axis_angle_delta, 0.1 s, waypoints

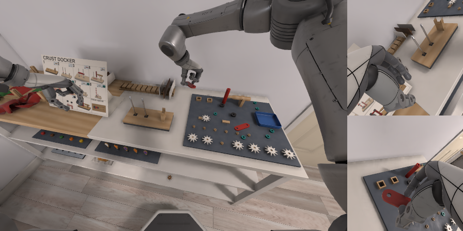R 690 -79 188, 3 3 -100, 39 -92 -1, 10, tips 17 33 123, 18 70 123, 7 48 68, -11 47 60. L 510 406 204, 0 0 -100, -78 62 0, 30, tips 15 -28 135, 26 -74 136, 7 -74 135, -11 -44 71. Base. Head 0 46. Camera 136 2 529, 70 0 -72, 0 -100 0

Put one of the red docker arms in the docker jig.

right position: -0.7 1.9 0.7; rotation: 0.14 -0.11 0.98 4.6; gripper: 0.0; thumb: 0.0 0.8 -0.2; index: 0.1 -0.8 -0.3; middle: 0.0 0.0 0.0; ring: 0.0 0.0 0.0
left position: 0.1 0.1 0.0; rotation: -0.69 0.07 -0.72 0.6; gripper: 3.0; thumb: 0.0 0.0 0.0; ring: 0.0 0.0 0.0
base: 0.1 0.0 0.0
head: 0.1 0.0
